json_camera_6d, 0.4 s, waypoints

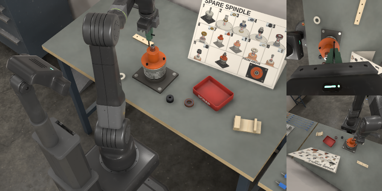R 27 -252 1648, 8 62 78, 46 -72 52, 4. Base. Camera 1349, -9 -62 -78
{"arm": {"position": [0.027, -0.252, 1.648], "rotation": [-0.887, -0.317, 0.336, 0.456, -0.720, 0.523], "gripper": 0.004}, "base": [0.000, 0.000, 0.000]}

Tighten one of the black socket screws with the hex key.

{"arm": {"position": [0.027, -0.256, 1.651], "rotation": [-0.881, 0.408, -0.239, -0.466, -0.667, 0.581], "gripper": 0.000}, "base": [0.000, 0.000, 0.000]}
